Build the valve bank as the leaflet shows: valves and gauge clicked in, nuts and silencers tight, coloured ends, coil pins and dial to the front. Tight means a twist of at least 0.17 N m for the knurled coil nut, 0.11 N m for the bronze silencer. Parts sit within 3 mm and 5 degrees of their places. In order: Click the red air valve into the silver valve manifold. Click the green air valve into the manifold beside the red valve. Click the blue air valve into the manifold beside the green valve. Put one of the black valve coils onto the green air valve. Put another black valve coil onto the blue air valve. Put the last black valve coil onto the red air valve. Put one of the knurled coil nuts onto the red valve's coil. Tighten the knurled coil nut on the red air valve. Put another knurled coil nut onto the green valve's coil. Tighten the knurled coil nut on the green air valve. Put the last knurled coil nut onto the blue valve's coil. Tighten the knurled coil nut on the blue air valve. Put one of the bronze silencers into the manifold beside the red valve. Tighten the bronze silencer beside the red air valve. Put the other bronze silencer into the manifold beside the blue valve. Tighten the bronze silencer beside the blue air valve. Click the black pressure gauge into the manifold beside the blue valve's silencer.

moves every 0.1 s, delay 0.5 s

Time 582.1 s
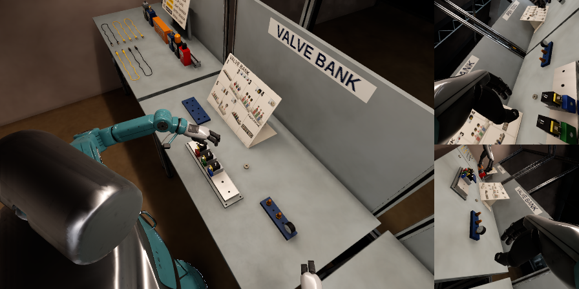C552 R571702284534585541500456590030t515524625i524569625m506569625e501696207 L491700412539589523408537514034t515478624i524429625m507428626e382677388

L473511531496481504500
L473511531496481504500
L473511531496481503500
L473511531496482503500m500501500
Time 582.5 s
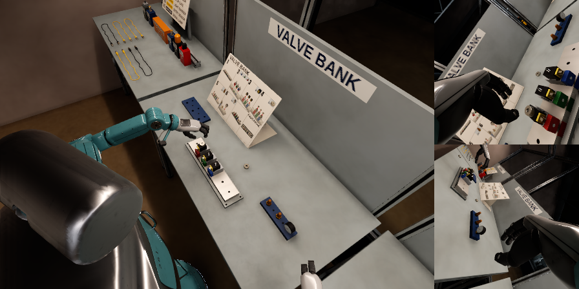C552 R571702284534585541500456590030t515524625i524569625m506569625e501696207 L480704424528592527406532489034t515478624i524429625m507428626e379679384

L473511531496482503500
L473511531496481502500
L474511531495481502500t500499500
L474510531495481501500
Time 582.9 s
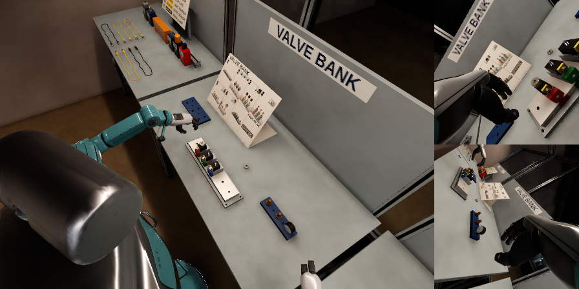C552 R571702284534585541500456590030t515524625i524569625m506569625e501696207 L466710439514595527413525458034t515478624i524429625m507428626e378682380

L473510531495481501500i500501500
L473511531495481501500
L473511531496481500500
L473511531496481500500m500501500
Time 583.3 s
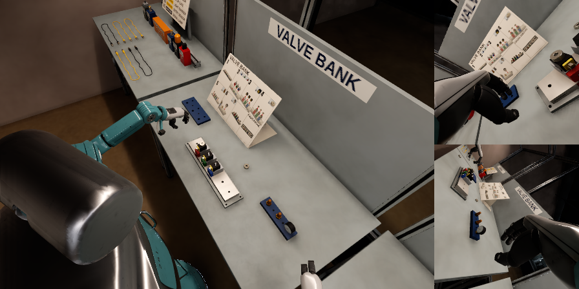C552 R571702284534585541500456590030t515524625i524569625m506569625e501696207 L454714452504597522427518434034t515478624i524429625m507429626e380684380

L473511530495482500500
L473511531495482499500
L473513531496481499500
L474514530496481498500
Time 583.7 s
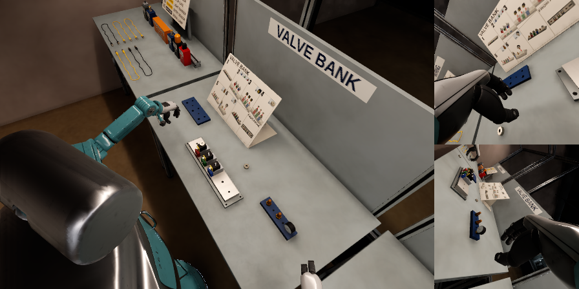C552 R571702284534585541500456590030t515524625i524569625m506569625e501696207 L442719465499599515448512415033t515477624i524429625m507429626e384684382

L475515528496482498500m500499500
L478517525497483498500
L486519516498487499500
L495518506499492500500
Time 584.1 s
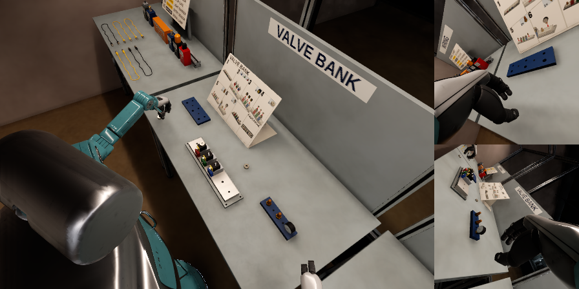C552 R571702284534585541500456590030t515524625i524569625m506569625e501696207 L430724477498600506474505404032t515477624i524429625m507430626e390682388

L500511501
L501504500
L500501500
L500501500500500500500
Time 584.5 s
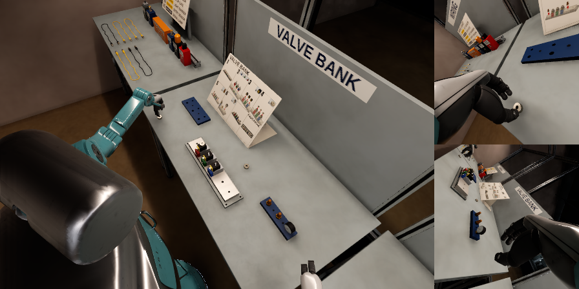C552 R571702284534585541500456590030t515524625i524569625m506569625e501696207 L421732487500600500497500400033t515477624i524429625m507429626e398679394

L500500500
hold
hold
hold
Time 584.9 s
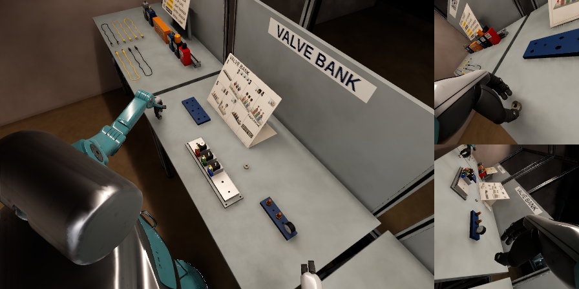C552 R571702284534585541500456590030t515524625i524569625m506569625e501696207 L421735487500600500500500400033t515477624i524429625m507429626e399679394

L499500501
hold
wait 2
L500504500
L500508500
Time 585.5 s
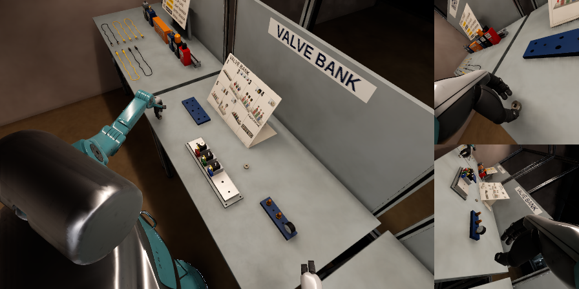C552 R571702284534585541500456590030t515524625i524569625m506569625e501696207 L421735487500600500500500400033t515477624i524429625m507429626e399679394

L500512500
L500513500t500498500i500502500m500503500
L500511500t500495500i500505500m500506500
L500507500
Lt500496500i500505500m500506500
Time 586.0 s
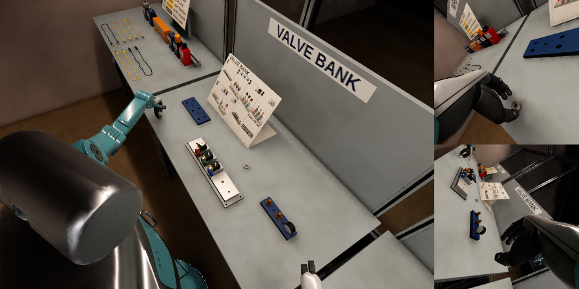C552 R571702284534585541500456590030t515524625i524569625m506569625e501696207 L421736487500600500500500400033t515477624i524429625m507429626e400679394

L500501500t500496500i500505500m500506500
Lt500496500i500505500m500506500
Lt500501500i500505500m500501499
Lt500499500i500501500m500502499
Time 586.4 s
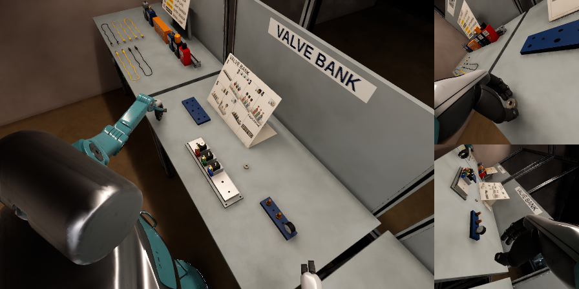C552 R571702284534585541500456590030t515524625i524569625m506569625e501696207 L421741488500600500500500400027t515475624i524432625m507433626e402679394

Lt500494498i500501499m499503498
Lt501489497i499502498m499505498
Lt501487497i499504499m499506498
Lt500489498m500506498
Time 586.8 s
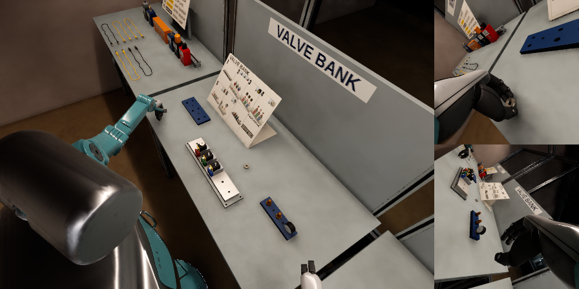C552 R571702284534585541500456590030t515524625i524569625m506569625e501696207 L421741488500600500500500400020t516473625i524438626m507438626e402679394

Lt500490498i499505499
L500496500
L500488500
L504479495500501500500
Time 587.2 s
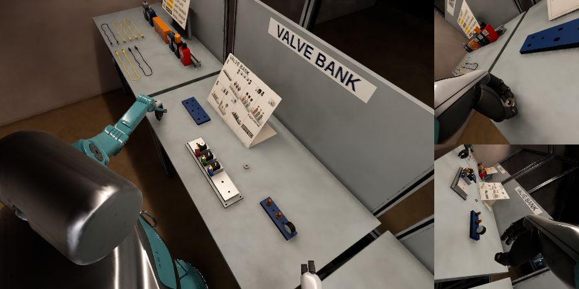C552 R571702284534585541500456590030t515524625i524569625m506569625e501696207 L421741487500600500500500400018t516471624i524438625m506438625e402679394

L512473486500504500500
L521474476500506500500
L528478469500506500500
L533483464500506500500
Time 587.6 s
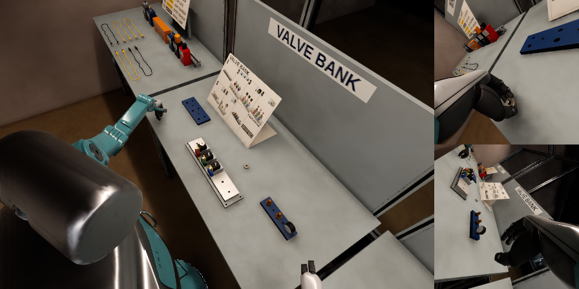C552 R571702284534585541500456590030t515524625i524569625m506569625e501696207 L421740487500600500500500400018t516471624i523438625m506438625e402679394

L534485462499507500500
L534487461499508500500
L535487461499507499500
L535487461499507499500
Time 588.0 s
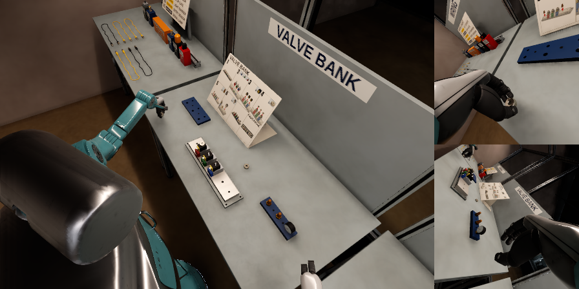C552 R571702284534585541500456590030t515524625i524569625m506569625e501696207 L427729480500600501494501400018t516471624i523438625m506438625e396682390

L535487462499507500500
L535488462499507500500
L535487462500507500500
L535487462500507500500
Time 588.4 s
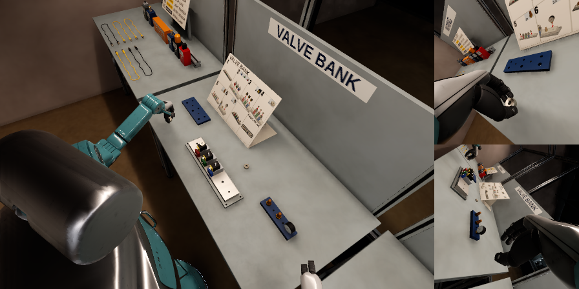C552 R571702284534585541500456590030t515524625i524569625m506569625e501696207 L442723464500600501484501401018t516471624i523438625m506438625e394687384

L535488462499507500500
L535488462499507500500
L534488462499507500500
L534489461499507500500t499490497
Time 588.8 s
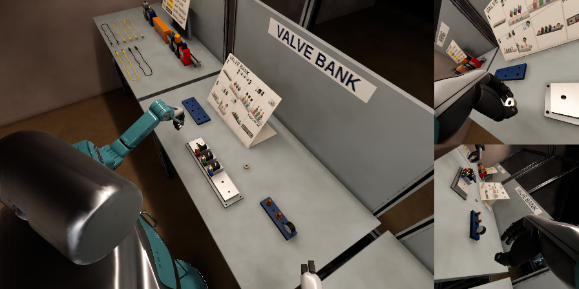C552 R571702284534585541500456590030t515524625i524569625m506569625e501696207 L457717448500600500475500403018t516471624i523438625m506438625e397691380

L534489461500507500500
L534491462500507500500
L534495463499507500500
L526504471499506500500
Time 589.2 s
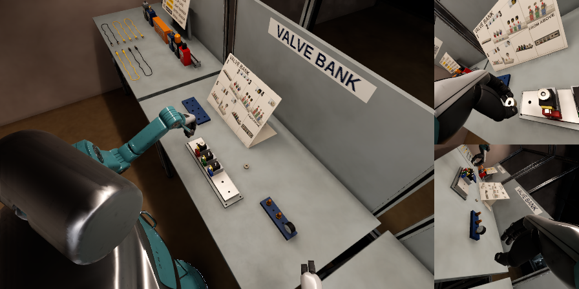C552 R571702284534585541500456590030t515524625i524569625m506569625e501696207 L472712432500600501465500406018t516471624i523438625m506438625e403694378

L514515484500504500500e501503494
L504519495500502499500
L500514500
L500507500
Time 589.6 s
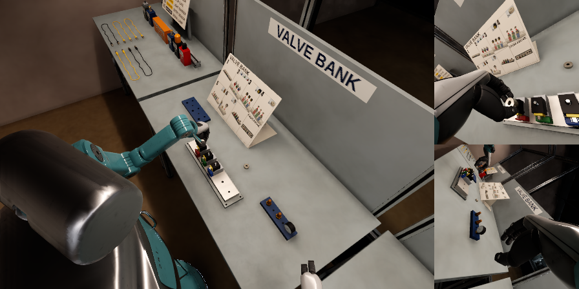C552 R571702284534585541500456590030t515524625i524569625m506569625e501696207 L486708416500600501455500410018t515471624i523438625m506438625e413696376

hold
hold
hold
L499500501
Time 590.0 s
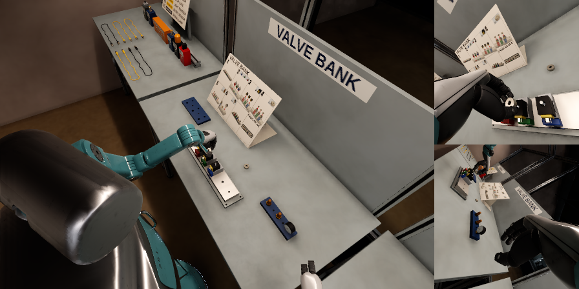C552 R571702284534585541500456590030t515524625i524569625m506569625e501695207 L492714410500600500451500413018t515471624i523438625m506438625e416697373

L500502501500501501500
L500504502
L500505501
L500505500
L500505500
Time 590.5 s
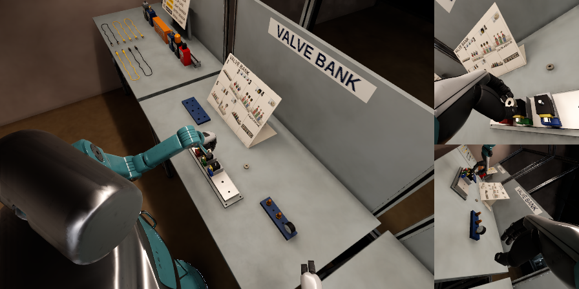C552 R571702284534585541500456590030t515524625i524569625m506569625e501695207 L492715410500600500451500413018t515471624i523438625m506438625e415697373

L500505500
L500504500
L499503501
hold
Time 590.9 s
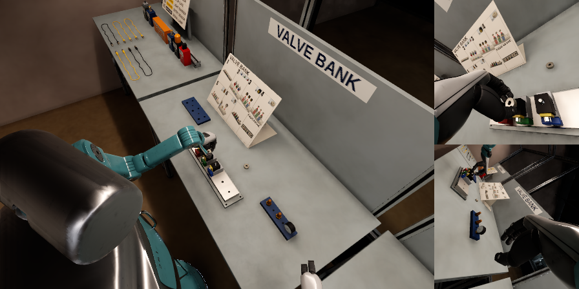C552 R571702284534585541500456590030t515524625i524569625m506569625e501695207 L492716410500600500450500413018t515471624i523438625m506438625e415697372

hold
hold
L500501501500523500500
L500502501499545500500
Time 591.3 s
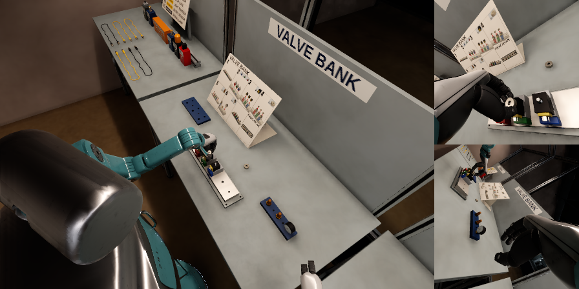C552 R571702284534585541500456590030t515524625i524569625m506569625e501695207 L492718410500600500450500413018t515471624i523438625m506438625e414698372

L499501500499554500500
L499501500499556500500m500504499
L500501500500556500500
L499501501499555499500e503475528
L499501501499555499500
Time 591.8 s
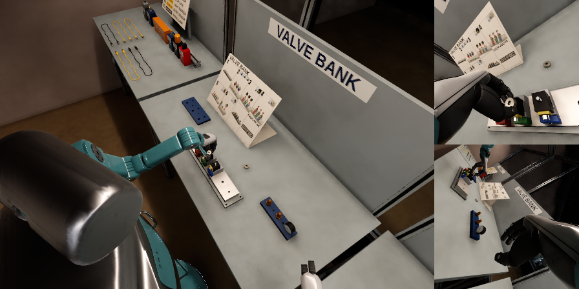C552 R571702284534585541500456590030t515524625i524569625m506569625e501695207 L492718410499600500432500426018t515472624i523439625m506439625e408694377

L500501501499556500500
L500501501499556500500
L500501501499556500500
L500501501500556500500
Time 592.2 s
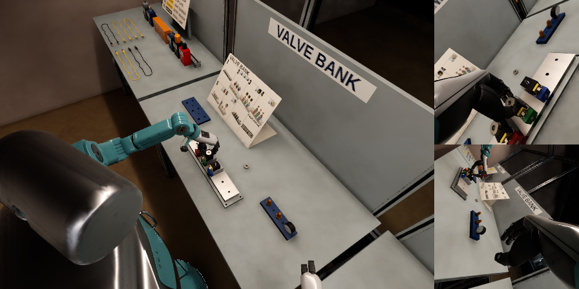C552 R571702284534585541500456590030t515524625i524569625m506569625e501695207 L492718410499600501401499488018t516471624i523438625m506438625e402685388

L500501501500552500500t499493498i500504499m500504499
L500499500500533500500t499498500i500501500m500501500
L500498500500508500500t500501500i500499500m500499500
L500499500500480500500t500501500m500499500
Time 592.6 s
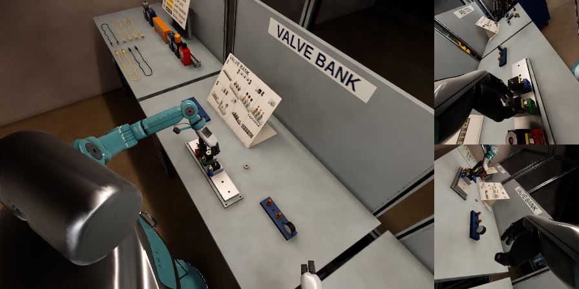C552 R571702284534585541500456590030t515524625i524569625m506569625e501696207 L492718410499600500430500571017t516471624i523438625m506438626e418675398

L500500500500458501500t500502500i500498500m500498500
L500500500500448500500t500502500i500498500m500498500
L500499500500445500500t500504500i500496500m500496500e450518490
L500499500500445500500t500502500i500496500m500494500
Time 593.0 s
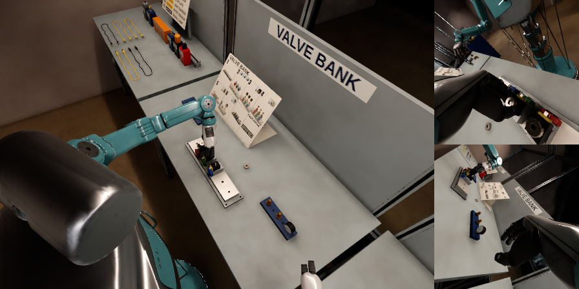C552 R571702284534585541500456590030t515524625i524569625m506569625e501696207 L492718410500600500481500598019t516471624i524437626m506438626e431671399

L500500500500445499500t499496500i500504500m500505499
L500500500500445499500e472516481
L500500499500445499500t499495500m500506499
L500500499500445500500t500495500i500501500m500500499e500526472
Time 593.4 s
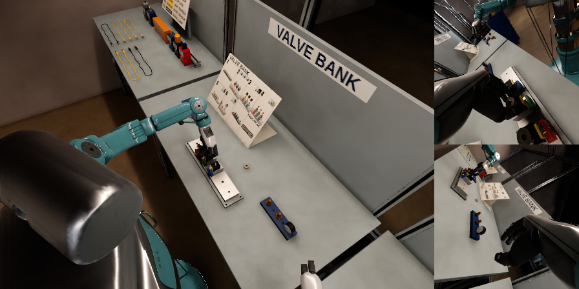C552 R571702284534585541500456590030t515524625i524569625m506569625e501696207 L492718410499600500428499570023t516474624i524435626m506435626e413677397

L500500500500445500500t501497499i500502499m500502499
L500500500501444500500t502493498i499504498m500505498
L500500500501451500500t502490497i499506498m500507498
L501500500500489501500
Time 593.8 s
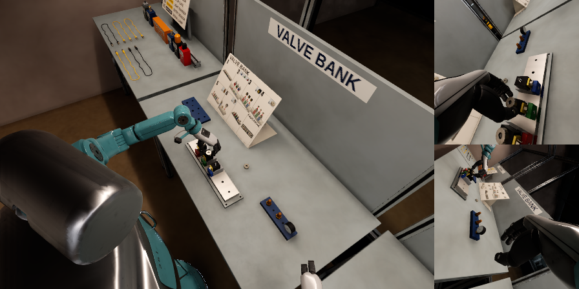C552 R571702284534585541500456590030t515524625i524569625m506569625e501696207 L492718410499600500400499506021t515472624i524436626m506436626e402682392

L501500500500531501500
L500500500500552500500m499504499
L500500499500555500500
L500500499500555500500e491471531
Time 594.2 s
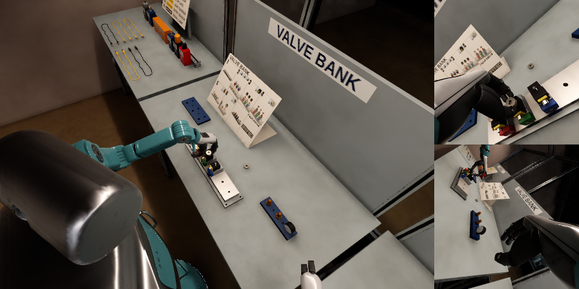C552 R571702284534585541500456590030t515524625i524569625m506569625e501696207 L492718410500600500434500425018t515471624i524437625m507437625e409695377

L500500500499556500500
L500500500499556500500e520481521
L500500500499555500500
L500500499499555500500
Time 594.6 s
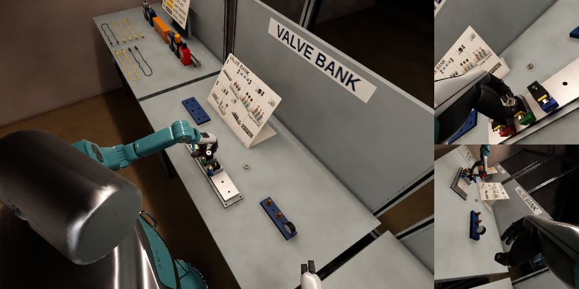C552 R571702284534585541500456590030t515524625i524569625m506569625e501695207 L492718410500600500413500450017t516471624i524438625m507439625e403690384

L500500500499556500500
L500500500499556500500
L500499500500551500500t499493498i499504499m500503499
L500499500500532500500t500498500i500501500m500501500
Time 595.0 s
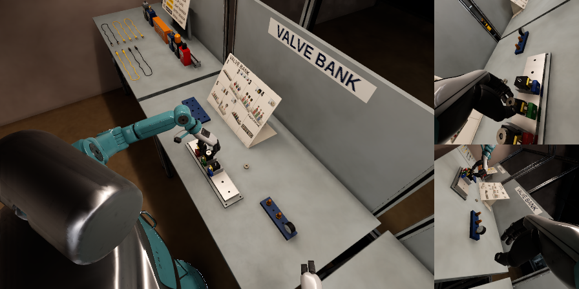C552 R571702284534585541500456590030t515524625i524569625m506569625e501696207 L492718410499600501404499528017t516470624i524437625m506438625e404679395

Lt500501500i500499500m500499500
Lt500501500i500499500m500499500
Lt500502500i500498500m500498500
Lt500502500i500497500m500497500
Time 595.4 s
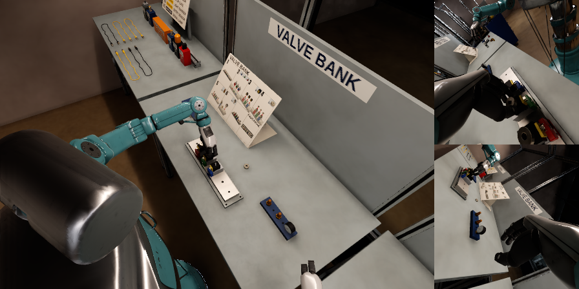C552 R571702284534585541500456590030t515524625i524569625m506569625e501696207 L492718410500600499464501593017t516470624i524437625m506438625e428671400

Lt500504500i500496500m500495500
Lt500503500i500496500m500495500
L500500500501491500500t499502500
L500500500501471500500
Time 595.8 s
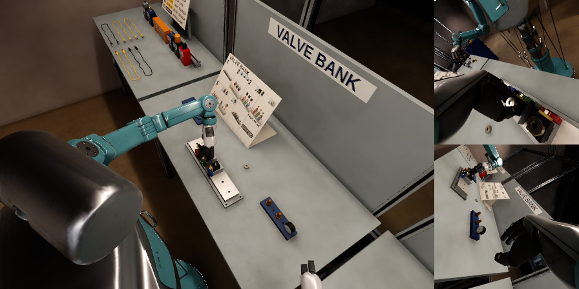C552 R571702284534585541500456590030t515524625i524569625m506569625e501696207 L492718410500600499482501598021t516472624i524436626m506437626e431670400

L499501500500453500500m501499500
L499500500500446500500
L500499500500445500500
L501499500500445499500e456513488
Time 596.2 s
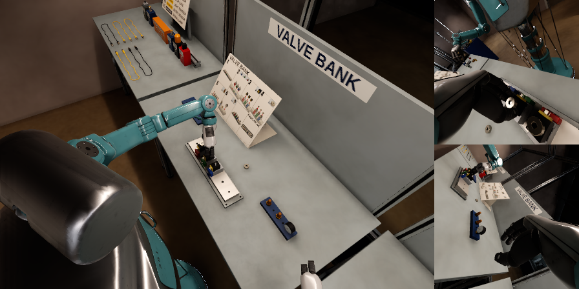C552 R571702284534585541500456590030t515524625i524569625m506569625e501696207 L492718410500600500477500597029t516475624i524431626m506432626e430670400

L500500500500445499500t500495500i500505500m500505500
L500500499500445499500i500506500m500506500
L500500499500445499500t500495500e489521478
L501500500500445499500t500496500i500506500m500506500
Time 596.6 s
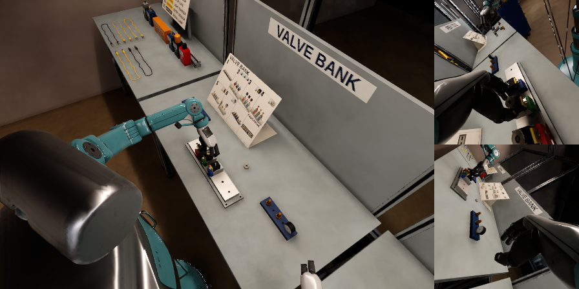C552 R571702284534585541500456590030t515524625i524569625m506569625e501696207 L492718410498600501424498565030t515476624i524431626m507431626e415675399

L501500500501444500500t500496500i500506500m500501500
L500500500501444500500t501497499i499502499m500502499
L500500500501461500500t501493498i499503499m499503498
L500500500500503500500t502489497i498504498m499505498
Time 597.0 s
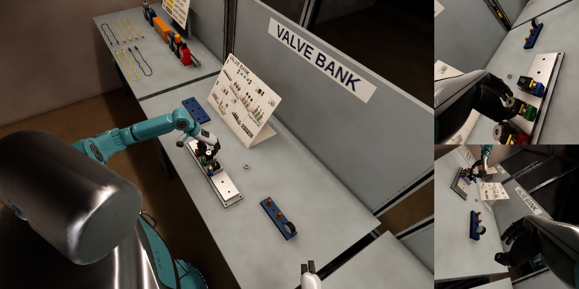C552 R571702284534585541500456590030t515524625i524569625m506569625e501696207 L492718410499600500402499479021t515471624i524436626m507436626e400683391

L500500500500539501500
L500500500500554500500t502489497i499506498m500505498
L500500500500556500500t500489497e483470530
L500500500499556500500
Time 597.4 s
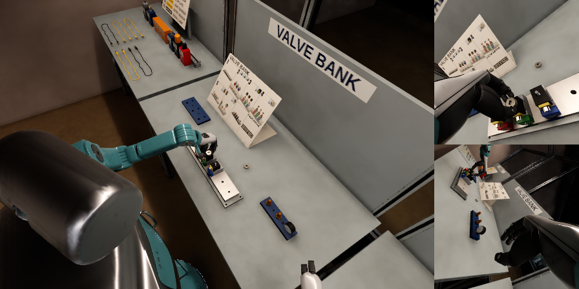C552 R571702284534585541500456590030t515524625i524569625m506569625e501696207 L492718410500600500438500422019t514471625i524438626m507437626e406692381

L500500500499556500500
L500500500499555499500e524485517
L500499500499555499500
L500499500499556500500
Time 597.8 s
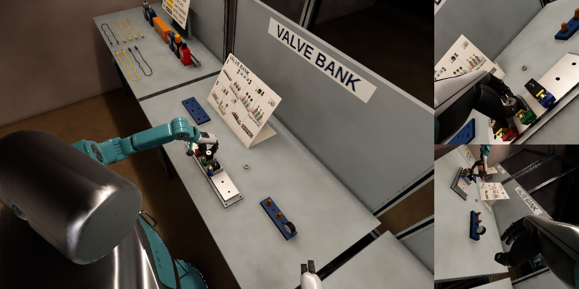C552 R571702284534585541500456590030t515524625i524569625m506569625e501696207 L492718410499600500407499464017t516470624i524437626m506438625e401686387

L501500500499556500500
L501499500500556500500
L500499499500547500500t499494498i499504499m500503499
L500499499500525500500t500499500i500501500m500501500
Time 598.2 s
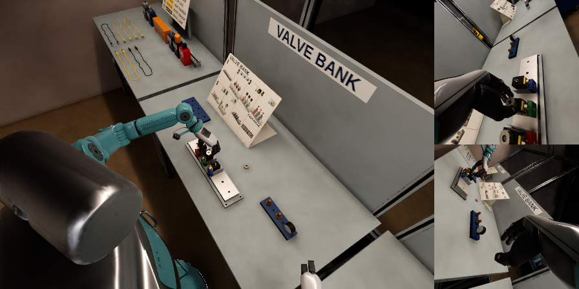C552 R571702284534585541500456590030t515524625i524569625m506569625e501696207 L492718410500600501414499552017t516470624i524438626m506438625e408676398

L500499500500499500500t500501500i500499500m500499500
L500500500501472501500t500501500i500498500m500498500
L499500500501453501500t500501500i500497500m500497500
L499500500500446500500t500502500i500497500m500497500
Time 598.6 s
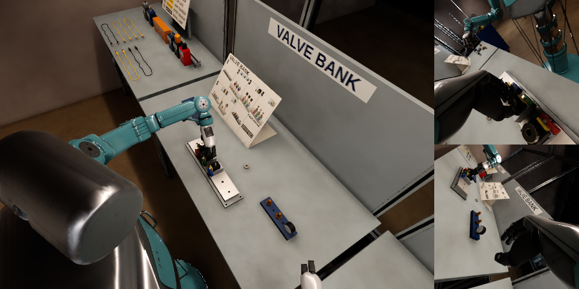C552 R571702284534585541500456590030t515524625i524569625m506569625e501696207 L492718410500600500475500597017t516470624i524438626m506438625e429670400

L500500500500444499500t500504500i500495500m500495500
L500500500500444499500t500503500
L500499500500445499500t499494500i499506500m500505500e463509488
L500499500500445499500t499494500i500506500m500505500
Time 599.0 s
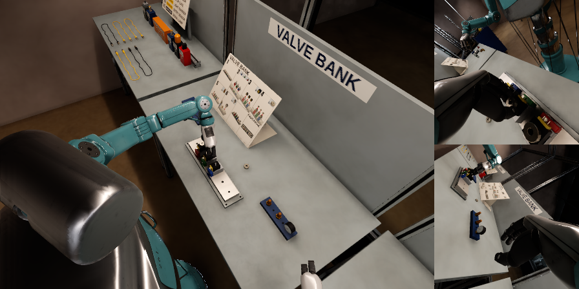C552 R571702284534585541500456590030t515524625i524569625m506569625e501696207 L492718410499600500447499585022t516472624i524435626m506436625e421673400

L501500499500445499500i500507500m500505500e489521479
L501500500501445500500t500499499i500502499m500501499
L500500500501444500500t502495499i499503499m500502499
L500500501501444500500t502491497i499504498m500504498
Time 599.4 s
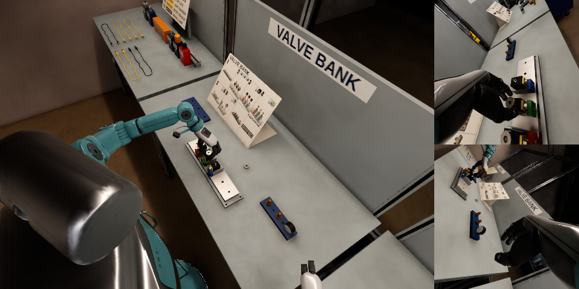C552 R571702284534585541500456590030t515524625i524569625m506569625e501696207 L492718410499600500402499519027t516474624i524432626m506432625e402677397

L500499500501461500500t503488497i499505498m500505498
L500499500501503500500t502489497
L500500500500539500500i499505499
L500500500500553500500
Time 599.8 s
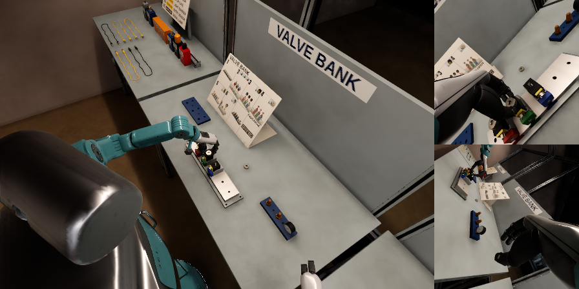C552 R571702284534585541500456590030t515524625i524569625m506569625e501696207 L492718410499600499413499451020t514471624i524437626m506436625e400684390

L500500500500556500500i499506499m500503499
L501499500500556500500e496471526
L500499500499556500500
L500499500499556499500
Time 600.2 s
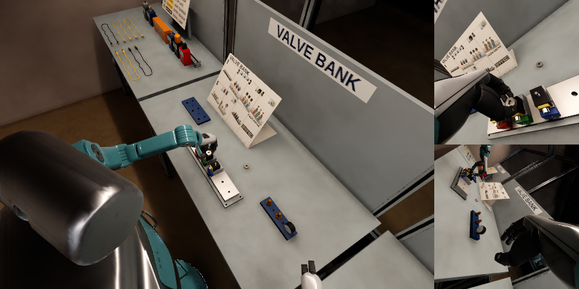C552 R571702284534585541500456590030t515524625i524569625m506569625e501696207 L492718410500600500422499437017t516470624i524437625m506437625e403688386

L500500500499555499500
L500500500499555500500
L501499500500556500500
L501499499500556500500t499490498
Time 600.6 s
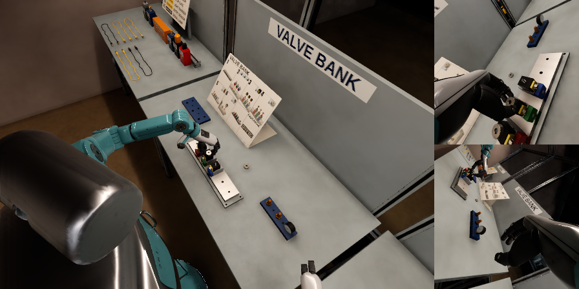C552 R571702284534585541500456590030t515524625i524569625m506569625e501696207 L492718410499600501401499514017t516470624i524437626m506437625e400676397

L500499499500546500500t499494499i499504499m500502500
L500499500500525500500t500499500i500501500m500501500
Lt501500500i500499500m500499500
Lt500501500i500498500m500498500
